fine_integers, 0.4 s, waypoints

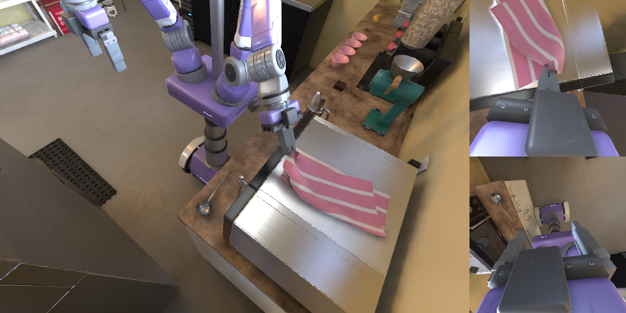R 429 10 482, 0 0 -100, 0 -100 0, 94. L 289 519 370, 21 63 -75, 95 -32 -1, 2. Camera 648 576 825, -46 -29 -84, -61 79 6
42930,953,48220,-31415,3,6,9400,28855,51878,37035,-21158,-15095,-7999,173

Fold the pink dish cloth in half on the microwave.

42935,953,48221,-31413,3,0,9400,28944,51858,37039,-21165,-15099,-7999,459
